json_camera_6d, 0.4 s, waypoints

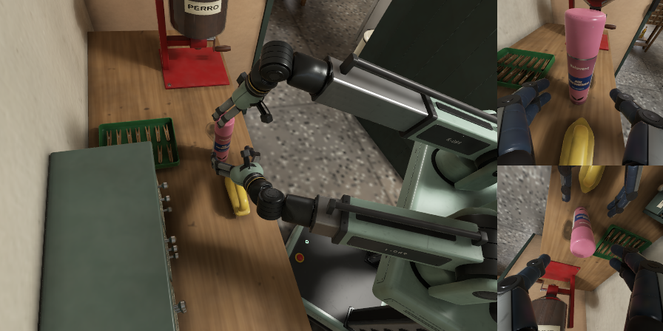R -37 -144 770, -37 23 90, -75 50 -43, 90, tips 0 -54 145, 12 53 147, -12 53 147. L -51 -34 855, -42 -51 75, 91 -28 32, 90, tips 0 54 146, 12 -53 147, -12 -53 147. Camera 857, 17 -49 -85
{"right": {"position": [-0.037, -0.144, 0.770], "rotation": [0.553, 0.833, 0.014, -0.747, 0.503, -0.435], "gripper": 0.090, "thumb": [0.000, -0.054, 0.145], "index": [0.012, 0.053, 0.147], "middle": [-0.012, 0.053, 0.147]}, "left": {"position": [-0.051, -0.034, 0.855], "rotation": [-0.044, -0.814, -0.580, 0.907, -0.276, 0.318], "gripper": 0.090, "thumb": [0.000, 0.054, 0.146], "index": [0.012, -0.053, 0.147], "middle": [-0.012, -0.053, 0.147]}}

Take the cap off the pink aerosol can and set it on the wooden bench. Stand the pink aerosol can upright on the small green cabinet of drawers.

{"right": {"position": [-0.040, -0.141, 0.768], "rotation": [0.542, 0.840, 0.021, -0.751, 0.496, -0.435], "gripper": 0.090, "thumb": [0.000, -0.054, 0.145], "index": [0.012, 0.053, 0.147], "middle": [-0.012, 0.053, 0.147]}, "left": {"position": [-0.051, -0.033, 0.859], "rotation": [-0.008, -0.798, -0.602, 0.909, -0.257, 0.328], "gripper": 0.090, "thumb": [0.000, 0.054, 0.146], "index": [0.012, -0.054, 0.147], "middle": [-0.012, -0.054, 0.147]}}
